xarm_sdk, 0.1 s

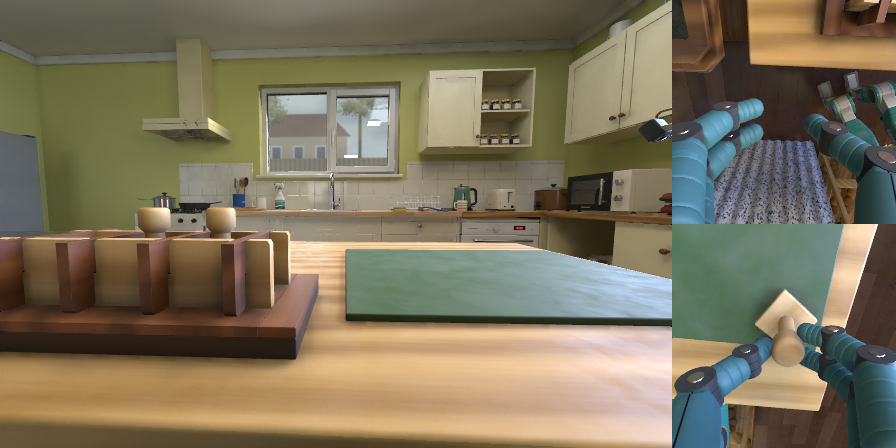R 284 -499 84, 0 -1 -100, -23 -97 1, 18, tips 0 -17 146, 12 18 147, -12 18 147. L 428 289 190, 0 0 -100, -41 -91 0, 34, tips 0 26 145, 12 -25 147, -12 -25 147. Base. Head -21 4. Camera 181 -32 109, 93 -35 -8, -35 -94 0
right.set_servo_cartesian([283.9, -499.5, 83.7, 179.7, -0.3, -13.4])
right.set_gripper_position(119)
right.move_thumb(0.0, -16.6, 146.0)
right.move_index(11.5, 18.5, 146.8)
right.move_middle(-11.5, 17.9, 147.1)
left.set_servo_cartesian([428.2, 289.2, 190.4, -179.8, -0.1, -24.1])
left.set_gripper_position(227)
left.move_thumb(0.0, 25.8, 145.3)
left.move_index(11.5, -24.7, 146.6)
left.move_middle(-11.5, -25.0, 146.7)
base.move(0.0, 0.0, 0.0)
head.move(-20.5, 4.3)

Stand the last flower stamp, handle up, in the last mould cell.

right.set_servo_cartesian([283.9, -499.4, 83.6, 179.7, -0.3, -13.4])
right.set_gripper_position(12)
right.move_thumb(0.0, -4.5, 140.6)
right.move_index(11.5, 9.8, 143.2)
right.move_middle(-11.5, 9.6, 143.6)
left.set_gripper_position(231)
left.move_thumb(0.0, 25.9, 145.2)
left.move_index(11.5, -24.8, 146.5)
left.move_middle(-11.5, -25.5, 146.6)
